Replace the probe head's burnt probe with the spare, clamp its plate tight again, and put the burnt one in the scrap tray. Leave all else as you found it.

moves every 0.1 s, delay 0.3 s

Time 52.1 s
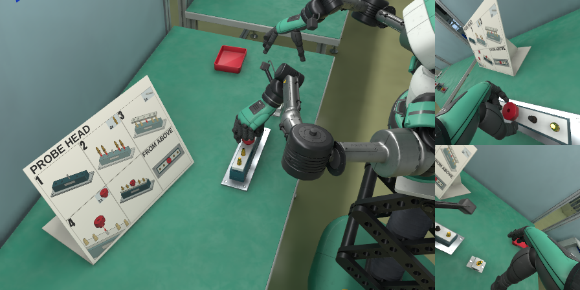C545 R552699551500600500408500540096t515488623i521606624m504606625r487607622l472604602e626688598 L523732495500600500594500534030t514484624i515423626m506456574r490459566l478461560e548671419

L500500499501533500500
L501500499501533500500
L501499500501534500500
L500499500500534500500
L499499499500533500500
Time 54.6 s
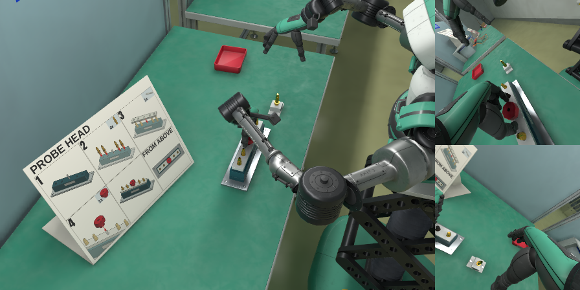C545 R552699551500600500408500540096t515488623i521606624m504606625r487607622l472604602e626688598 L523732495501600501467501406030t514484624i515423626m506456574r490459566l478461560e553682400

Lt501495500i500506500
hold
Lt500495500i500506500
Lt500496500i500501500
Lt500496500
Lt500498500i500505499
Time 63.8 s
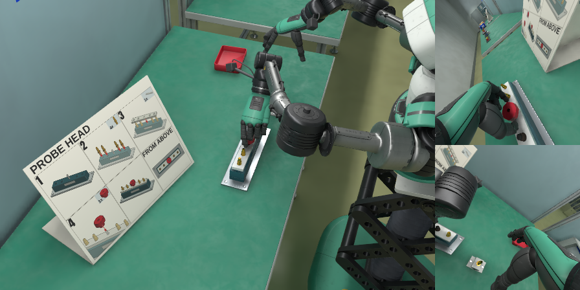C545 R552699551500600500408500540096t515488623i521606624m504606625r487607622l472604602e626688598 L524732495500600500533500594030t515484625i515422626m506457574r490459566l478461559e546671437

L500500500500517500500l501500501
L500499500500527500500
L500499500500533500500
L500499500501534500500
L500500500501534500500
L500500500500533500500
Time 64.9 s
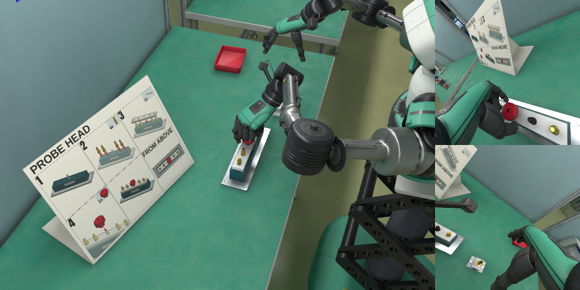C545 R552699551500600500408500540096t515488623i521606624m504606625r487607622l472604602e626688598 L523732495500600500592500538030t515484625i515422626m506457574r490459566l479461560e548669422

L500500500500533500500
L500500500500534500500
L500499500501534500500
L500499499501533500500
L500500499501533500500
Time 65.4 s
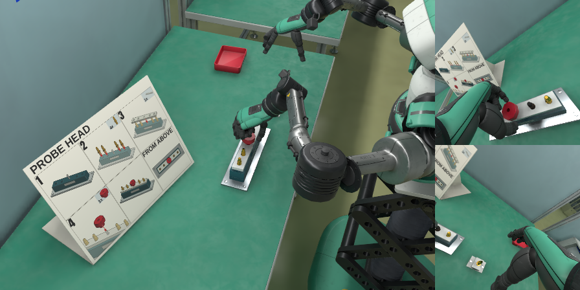C545 R552699551500600500408500540096t515488623i521606624m504606625r487607622l472604602e626688598 L523732495500600500598500482030t515484625i515422626m506457574r490459566l479461560e552671406

L500500499500533500500
L500500499500533500500
L499500500501532499500
L499500500501530499500
L499499500501529500500
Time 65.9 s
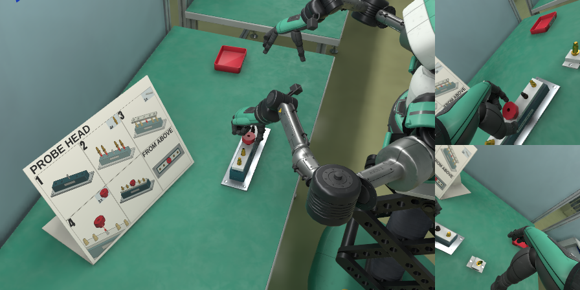C545 R552699551500600500408500540096t515488623i521606624m504606625r487607622l472604602e626688598 L524732495500600500572500431030t515484625i515422626m506457574r490459566l479461560e557674395

L500500500500530500500
L500500500500531500500
L500500500500531500500
L500499500500531500500
L500500499500532500500
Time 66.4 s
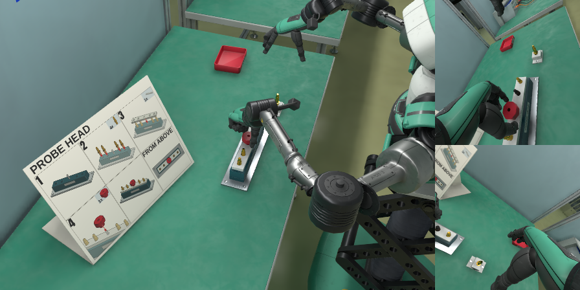C545 R552699551500600500408500540096t515488623i521606624m504606625r487607622l472604602e626688598 L523732495501600500522500402030t515484625i515422626m506457574r490459566l479461560e558678393

L501500500500533500500
L501500500501526500500
L501500500500514500500
L500500500
hold
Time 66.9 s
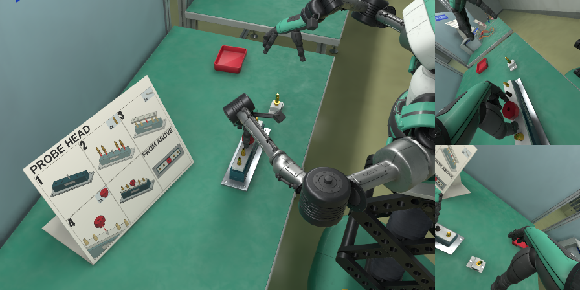C545 R552699551500600500408500540096t515488623i521606624m504606625r487607622l472604602e626688598 L523732495501600500474500404030t515484625i515422626m506457574r490459566l479461560e554681398

hold
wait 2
Lt500496500i500504500
Lt500494500i500506500
Li500506500
Lt500495500i500506500
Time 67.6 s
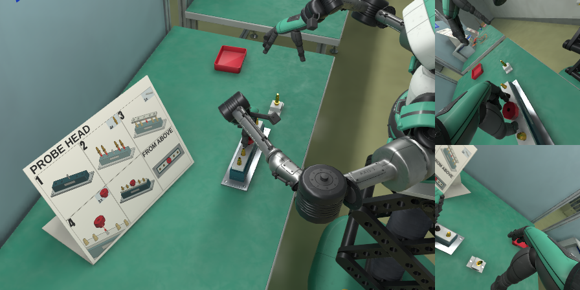C545 R552699551500600500408500540096t515488623i521606624m504606625r487607622l472604602e626688598 L523732495501600500467500406029t515484625i515423626m506457574r490459566l479461560e553681401

Lt500495500i500502500
Lt501498499i501504499
Lt501492498i501510498m500500498r500500498l500500498
Lt501487497i502515497m500500497r500500497
Lt501486497i502516496m500500497r500500497l501500497
Lt501486497i502516496m500500497r500500497
Lm500500497r500500497l501500497
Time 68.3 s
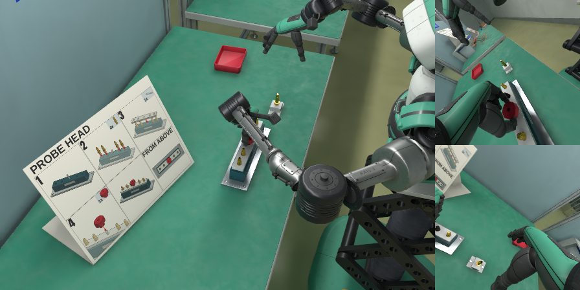C545 R552699551500600500408500540096t515488623i521606624m504606625r487607622l472604602e626688598 L523732495501600500467500406021t515478624i515429626m506456573r490459565l479461559e553681401

Lm500500497r500500497
Lm500500497r500500497l500500498
Lm500500497r500499497l500500498
hold
Lm500500497r500499498l500499498
hold
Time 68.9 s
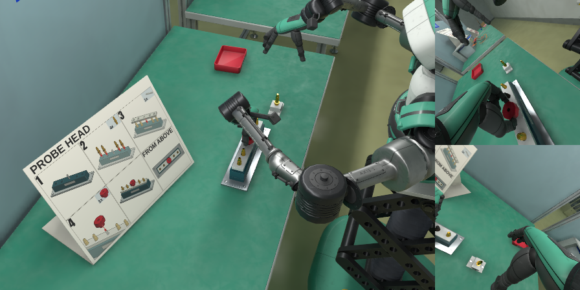C545 R552699551500600500408500540096t515488623i521606624m504606625r487607622l472604602e626688598 L523732495501600500467500406020t515478624i515429625m507456567r490460560l479461554e553681401

hold
L500499499500497500500m500499499r500499499l500499499
L500499499500484500500
L500499499500471500500
L500499500500464500500
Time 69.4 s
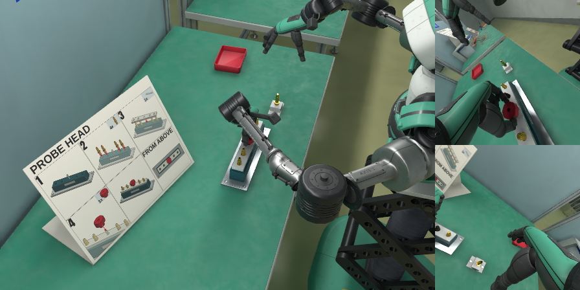C545 R552699551500600500408500540096t515488623i521606624m504606625r487607622l472604602e626688598 L523732495501600500467500406020t515478624i515429625m507456563r490459557l479460552e553681401

L500499500500465500500
L500499500501468500500
L500499500500471500500
L500499500500471500500
L500499500500469500500
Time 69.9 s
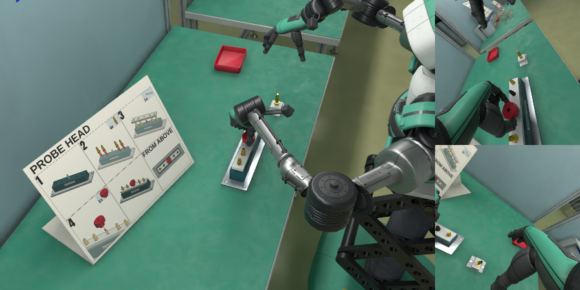C545 R552699551500600500408500540096t515488623i521606624m504606625r487607622l472604602e626688598 L523732495501600500511500401021t514478624i515430625m507455563r490458556l478459551e557680394

L500499500500467500500
L500499500500466500500
L500499500500465501500
L500499500500463501500
L500499500500463500500
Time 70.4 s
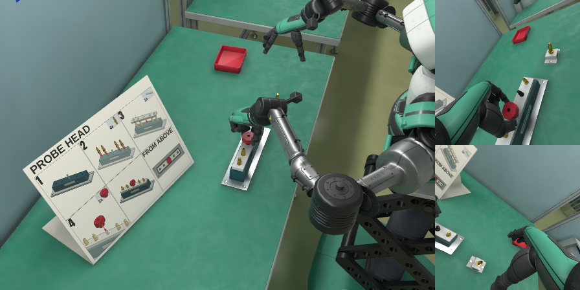C545 R552699551500600500408500540096t515488623i521606624m504606625r487607622l472604602e626688598 L523732495501600501559500419021t514478624i515430625m507455563r490458556l478459551e558678392

L500499501500473500500t503485497r499499499l500499500
hold
hold
hold
hold
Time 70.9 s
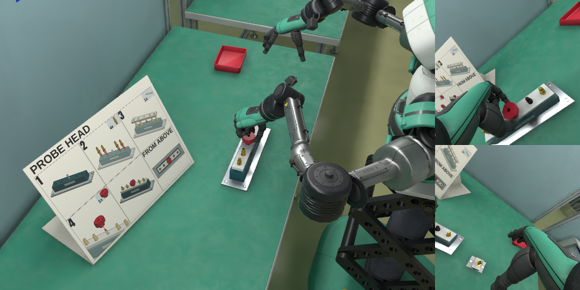C545 R552699551500600500408500540096t515488623i521606624m504606625r487607622l472604602e626688598 L523732495500600501594501465021t514478624i515430625m507455563r490457556l478459551e554678400

L500499500500500500500
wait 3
L500498500
hold
L500497501
hold
hold
L500500500
hold
Lt503484497i501513497
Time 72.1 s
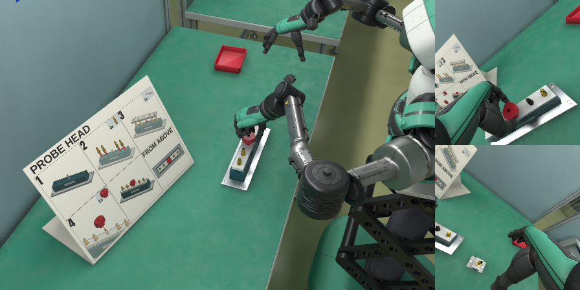C545 R552699551500600500408500540096t515488623i521606624m504606625r487607622l472604602e626688598 L523732495500600501594500467021t515479624i515430625m507455563r490457556l478458551e553677400

hold
hold
hold
hold
L500499500
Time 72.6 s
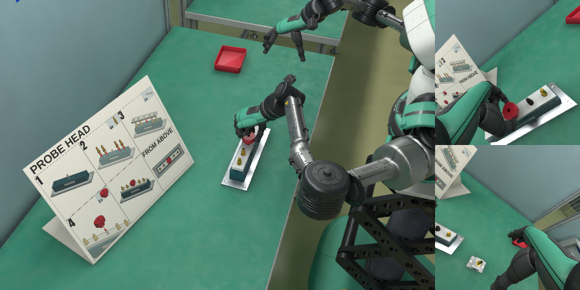C545 R552699551500600500408500540096t515488623i521606624m504606625r487607622l472604602e626688598 L523732495500600501594500467021t515479624i515430625m507455563r490457556l478458551e553678400

hold
Lt501485497i502515497
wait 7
Lt500492499i501507499
Lt500501500i500501500
Li500499500
Lt500501500i500499500
Lt500501500i500498500
Lt500502500i500497500
Lt500506500i500493500m500501504r500502504l501502502
Lt500504500m500502507r500501504l500501503
Lt500501500i500497500m500502507r500502507l501502505
Lm500500506l500501504
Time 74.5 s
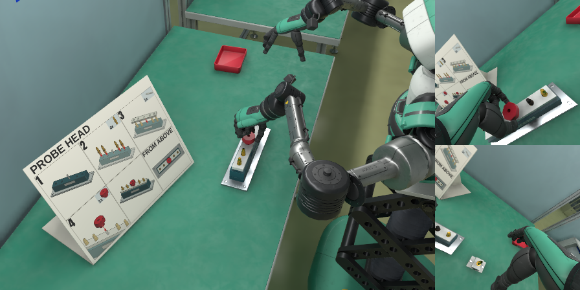C545 R552699551500600500408500540096t515488623i521606624m504606625r487607622l472604602e626688598 L523732495500600501594501467026t515482625i514427626m507455563r490457556l478458551e553678400

Lm500499504r500499503
Lm500499503r500500502l500500502
Lr500500502
Ll501500502
hold
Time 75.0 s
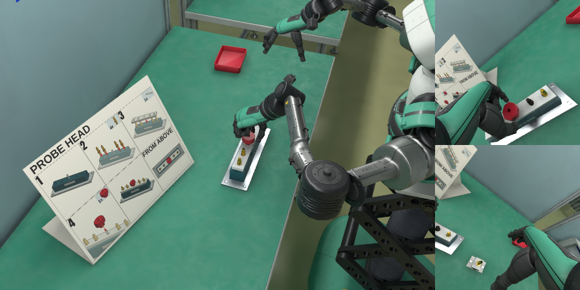C545 R552699551500600500408500540096t515488623i521606624m504606625r487607622l472604602e626688598 L523732495500600501594501467030t515485625i514422626m507457572r490459563l478460557e553678400

Lr500501501
Lt501497500i501505500
Lt501494500i501508500
Lt500495500i500508500
Lt500495499i500508499
Lt500499499i500503499
Lt500495499i501507498r500500499
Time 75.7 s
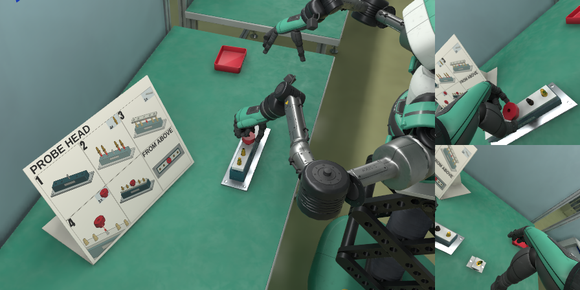C545 R552699551500600500408500540096t515488623i521606624m504606625r487607622l472604602e626688598 L523732495500600501594501467023t515481625i515429626m507457574r490460566l479460559e553678400

Lt500490499i501511498m500500497r500500497l500500498
Lt501487498i502514497
L501499500m500500497r500500497l501500497
Lm500500497r500500497
Lm500500497r500500497l501499498
Lm500500497r500500497l500500498
hold
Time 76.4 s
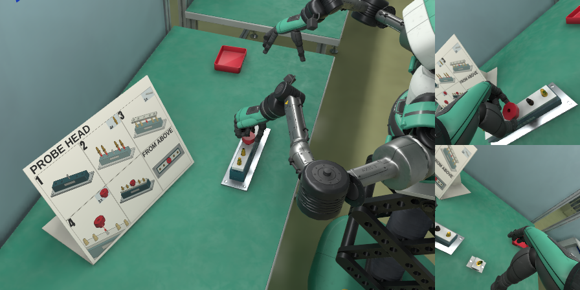C545 R552699551500600500408500540096t515488623i521606624m504606625r487607622l472604602e626688598 L523732495500600501594501467021t515479624i515431626m507456571r490460563l479460557e553678400

Lm500500497r500499497l500500498
hold
Lm500500497r500499498l500499498
hold
hold
Lm500499499r500499499l500499499
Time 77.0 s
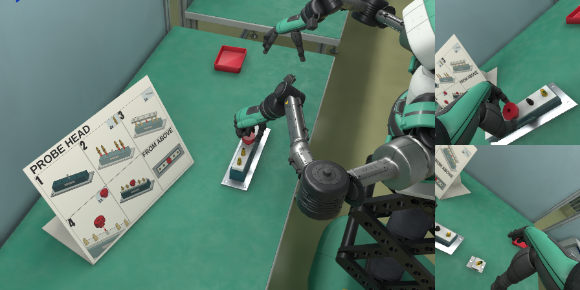C545 R552699551500600500408500540096t515488623i521606624m504606625r487607622l472604602e626688598 L523732495500600501594501467021t515479624i515431626m507456565r490459558l478460552e553678400

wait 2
L501499500500496500500r499498499
L501499500500490500500
L500499500500486500500
L500499500500484500500
L500499500500483500500
L500499500500483500500
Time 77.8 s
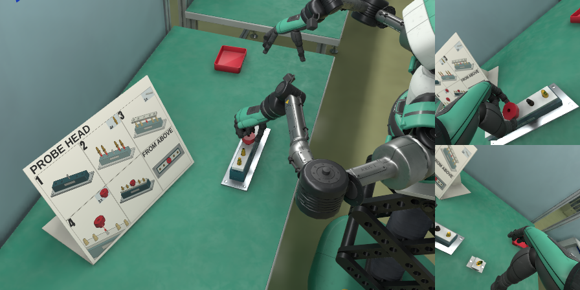C545 R552699551500600500408500540096t515488623i521606624m504606625r487607622l472604602e626688598 L523732495500600501597500475021t514479624i515431626m507455563r490457556l478458551e552677403

L500499500500483500500
L500499500500483500500
L500499500500483500500
L500499500500483500500
L501499501500483500500
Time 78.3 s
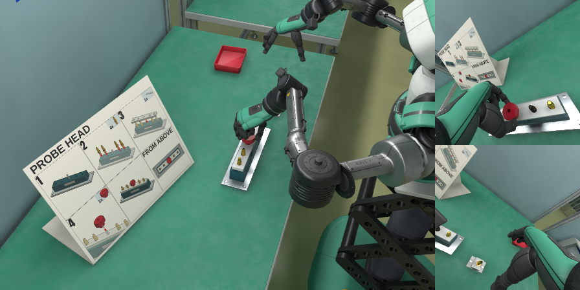C545 R552699551500600500408500540096t515488623i521606624m504606625r487607622l472604602e626688598 L523732495500600501600500501022t514480624i516431626m507455563r489457556l478458551e550678408

L500499501500483499500
L500499501499483499500
L501499500499483500500t504488498i501512497
L501499500500484500500
L501500500500484500500
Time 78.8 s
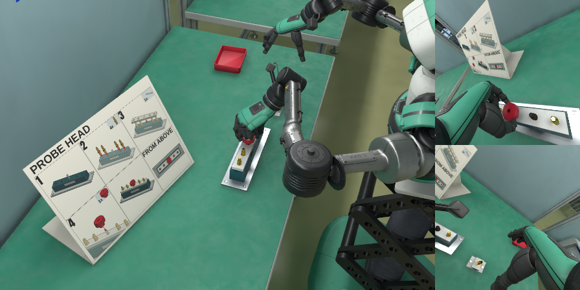C545 R552699551500600500408500540096t515488623i521606624m504606625r487607622l472604602e626688598 L523732495500600502595499533022t514480624i516431626m507455563r489457556l478458551e547679418

L500500501500483500500
L500499501500483500500
L500499500500487499500
hold
L500500500500498500500
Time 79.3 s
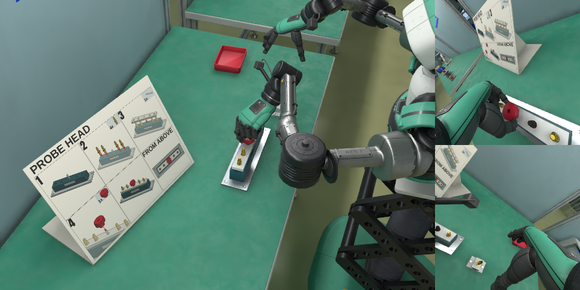C545 R552699551500600500408500540096t515488623i521606624m504606625r487607622l472604602e626688598 L523732494499600501581500558022t515480624i515431626m507455563r489457556l478458551e546680425

hold
hold
L500499501500498500500
L500499500500490500500
L500500500500481499500
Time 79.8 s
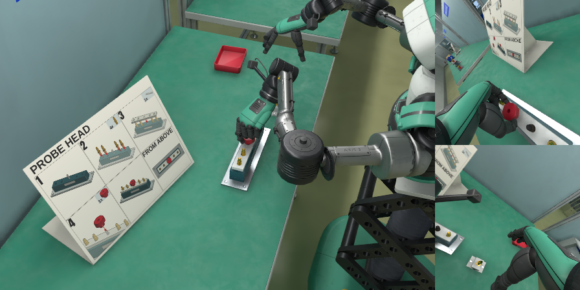C545 R552699551500600500408500540096t515488623i521606624m504606625r487607622l472604602e626688598 L523732494499600501576500565022t515480624i515431626m507455563r489457556l478458551e546681426

L500500500500476499500
L500499500500475500500
L500499500500475500500
L500499500500476500500
L500499500500484500500
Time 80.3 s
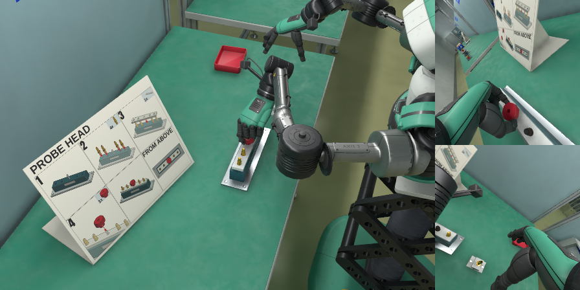C545 R552699551500600500408500540096t515488623i521606624m504606625r487607622l472604602e626688598 L523732494500600501557499582022t515480624i515431625m507455563r489457556l478458551e545677432

hold
hold
hold
L500500500t502494499i501506499
Lt500499500i500500501
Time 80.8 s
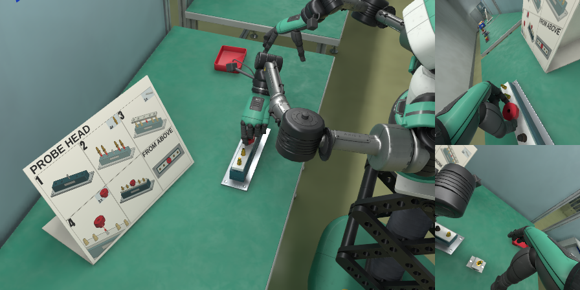C545 R552699551500600500408500540096t515488623i521606624m504606625r487607622l472604602e626688598 L523732494499600501533499594022t515480624i515431625m507455563r489457556l478458551e546673436

Lt500501500i500499500
Lt500502500i500499500
Lt500502500i500498499
Lt500503500i500498500
Lt500503500i500497500
Lt501500500i500496500m500501505r500502504l501502503
Lm500502507r500501504l500501503
Lm500501507r500502507l501502505
Lt500499500m500500506r500500504
Lr500500503l500500502
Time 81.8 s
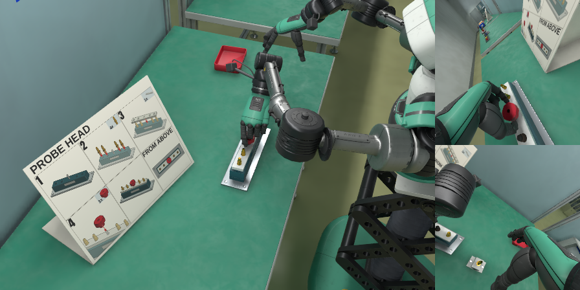C545 R552699551500600500408500540096t515488623i521606624m504606625r487607622l472604602e626688598 L523732494499600501533499594029t514484624i515426626m507456564r490458557l478459552e546673436

Lr500500502l500500502
Lm499500501r500500502
Lr500500502l501501502
hold
L500499500500502500500r500501501
L500499500500513500500l500500501
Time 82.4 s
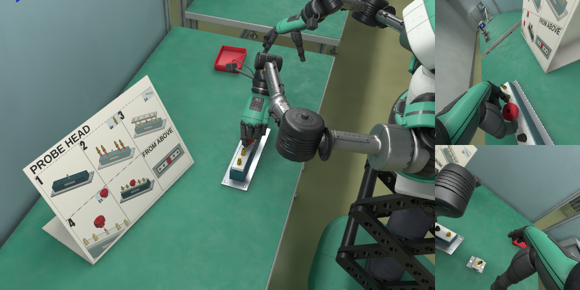C545 R552699551500600500408500540096t515488623i521606624m504606625r487607622l472604602e626688598 L523732494499600501533499594028t515483624i515424626m506457574r490459564l478461558e546673436

L501500500500525500500
L501500500500532501500
L501499500500533501500
L500499500500533501500
L500500500500534500500
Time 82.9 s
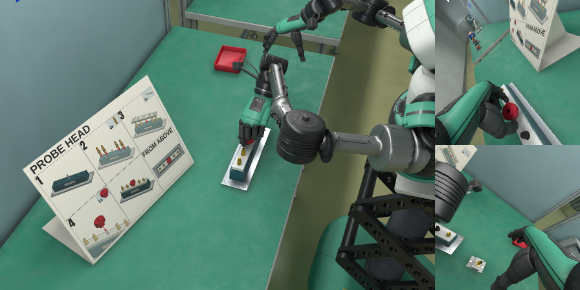C545 R552699551500600500408500540096t515488623i521606624m504606625r487607622l472604602e626688598 L524732494500600501553499585028t515483624i515424626m506457574r490460566l478461560e546673433

L500500500500534500500
L501499500500533500500
L501499500500533501500
L500500500501533501500
L500500499501533500500
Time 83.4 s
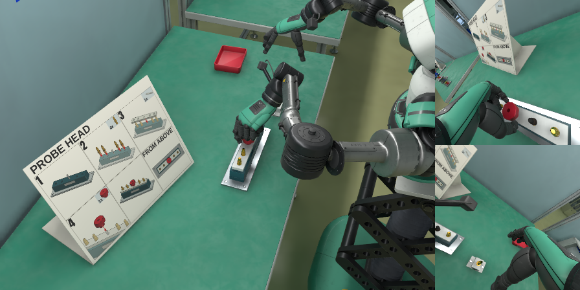C545 R552699551500600500408500540096t515488623i521606624m504606625r487607622l472604602e626688598 L523732494500600501591500541028t515483624i515424626m506457574r490460566l478461560e547671421

L500500499500533500500
L500500500500534500500
L500500500500534500500
L500500500501533500500
L500499500501533500500
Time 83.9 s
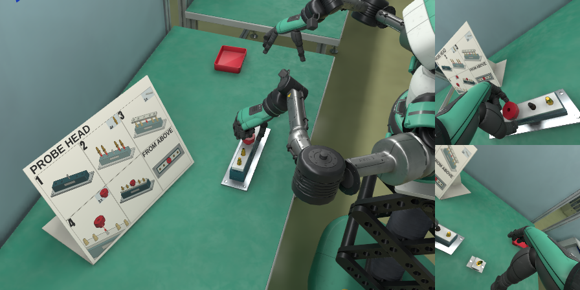C545 R552699551500600500408500540096t515488623i521606624m504606625r487607622l472604602e626688598 L524732494500600501599501485028t515483624i515424626m506457574r490460566l478461560e551673406

L500499499501533500500
L500499499500533500500
L500500499500532500500
L499500500500531500500
L499500500501530500500
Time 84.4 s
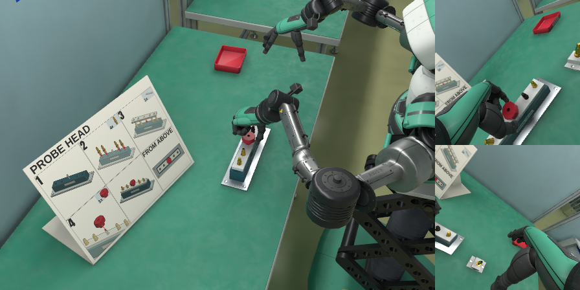C545 R552699551500600500408500540096t515488623i521606624m504606625r487607622l472604602e626688598 L524732494500600501574501433028t515483624i515424626m506457574r490460566l478461560e557676394

L499499500501530500500
L500500500500530500500
L500500501500530501500
L500500500500531501500
L500499500500532500500
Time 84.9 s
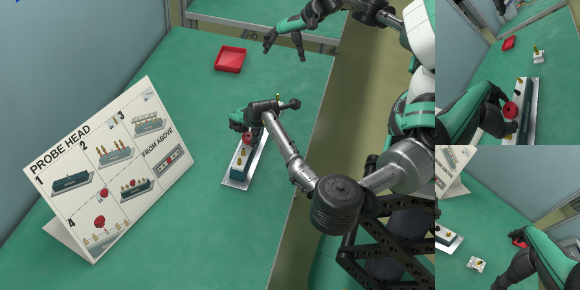C545 R552699551500600500408500540096t515488623i521606624m504606625r487607622l472604602e626688598 L523732494500600501530501405028t515483624i515424626m506457574r490460566l478461560e559678391

L501500500500533500500
L501500500500529500500
L500500500500518500500
hold
L500500499
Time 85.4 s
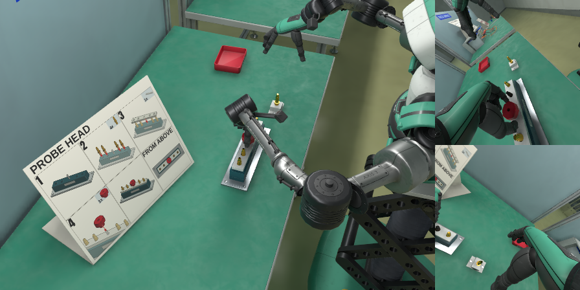C545 R552699551500600500408500540096t515488623i521606624m504606625r487607622l472604602e626688598 L524732495500600501472501404028t515483624i515424626m506457574r490460566l478461560e554682399

hold
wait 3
L501499500t500495500i500505500
Li500506500
Lt500495500i500506500
L500500500t500496500i500501500
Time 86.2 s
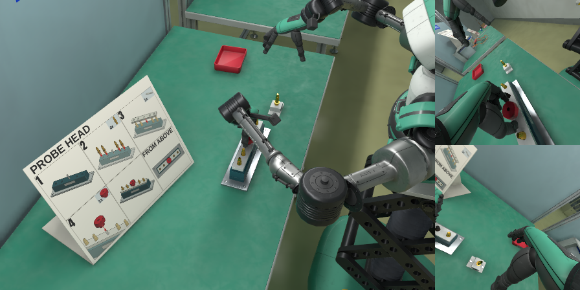C545 R552699551500600500408500540096t515488623i521606624m504606625r487607622l472604602e626688598 L523732494500600501467501406028t515483624i515424626m506457574r490460566l478461560e553683400

Lt500499499i500503499
Lt500495499i501508499r500500499l501499499
Lt500491498i501512498m501500497r500500497l501500497
Lt501489498i502514497l501500497
Lm500500497r500500497l501500497
Lt501489498m500500497r500500497l501499497
Li501513497m500500497
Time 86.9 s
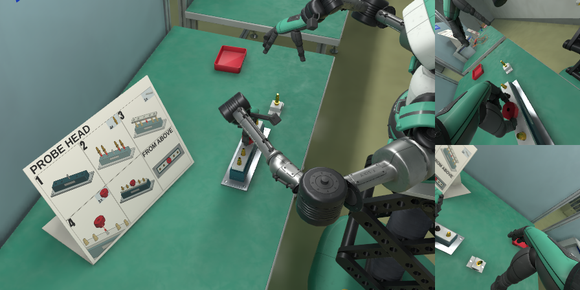C545 R552699551500600500408500540096t515488623i521606624m504606625r487607622l472604602e626688598 L524732495500600501467501406020t515477624i515428626m506457572r490460564l479461558e553683400

Lm500500497r500499497l500500498
Lm500500497l500500498
hold
Lm500500497r500499498l500499498
hold
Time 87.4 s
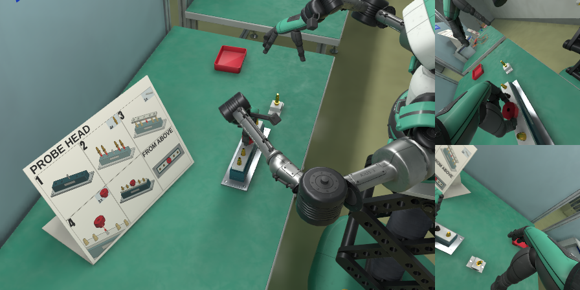C545 R552699551500600500408500540096t515488623i521606624m504606625r487607622l472604602e626688598 L524732495500600501467501406020t515477624i515429625m506457567r490459559l479460554e553683400

hold
L500500499500494500500m500498499r500499498l500499499
L500500499500479500500
L500500500500465500500
L500500500500460500500
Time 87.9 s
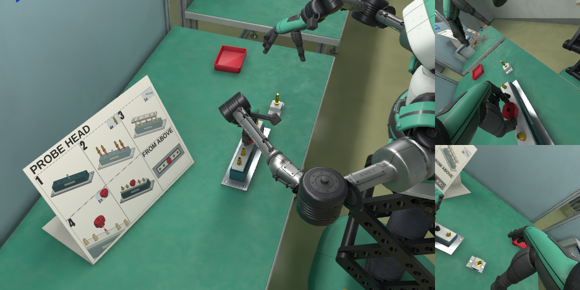C545 R552699551500600500408500540096t515488623i521606624m504606625r487607622l472604602e626688598 L524732495500600501469501405020t515477624i515429625m506456563r490458557l478459551e554683399

L500499500501464500500
L500500500501469500500
L500500500501472500500
L500499500500472500500
L500500500500468500500
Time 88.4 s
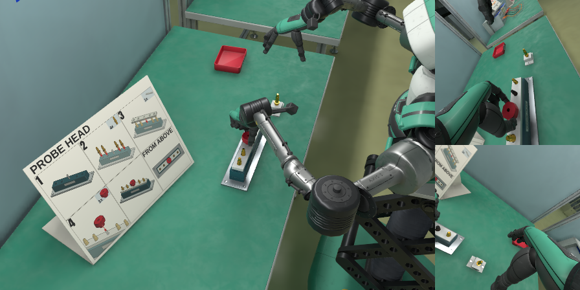C545 R552699551500600500408500540096t515488623i521606624m504606625r487607622l472604602e626688598 L524732495500600501526501404021t515478624i515429625m506455563r490458556l478459551e558680392

L500500500500464499500
L500500500500461499500
L500500501500460500500
L500499501500461500500
L500499500500463500500
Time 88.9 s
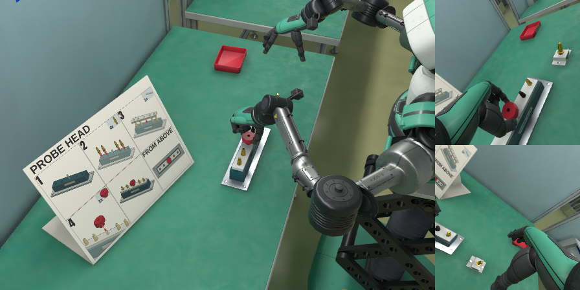C545 R552699551500600500408500540096t515488623i521606624m504606625r487607622l472604602e626688598 L524732495500600501574501433021t515478624i515429625m506455563r490458556l478459551e557680393

L500500500500463500500
L500500500500463500500
L500499501500462499500
L500499501500462499500
L500500501499464499500
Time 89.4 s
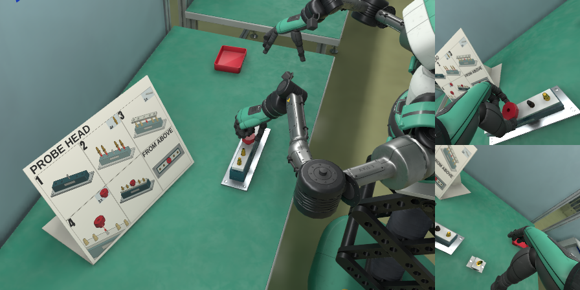C545 R552699551500600500408500540096t515488623i521606624m504606625r487607622l472604602e626688598 L524732495499600502599501485021t515478624i515429625m506455563r490458556l478459551e552679402

L500500500499469500500
L500500501499473499500t503488498i501511498r499499500
L501500500500475499500
L501500500500475499500
L501500500500474499500
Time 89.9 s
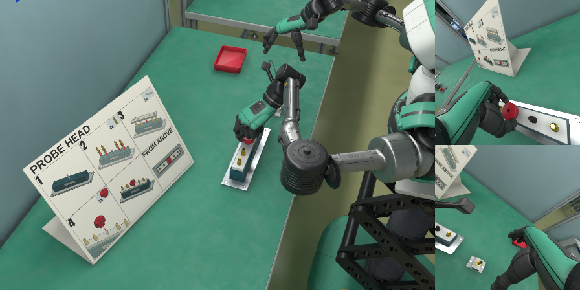C545 R552699551500600500408500540096t515488623i521606624m504606625r487607622l472604602e626688598 L523732495499600501588500547021t514478624i515430625m506455563r490457556l478459551e546681421

L500500501500472499500
L500500500500470499500
L500499500500469499500
L500499500500471499500
L500500500500481500500
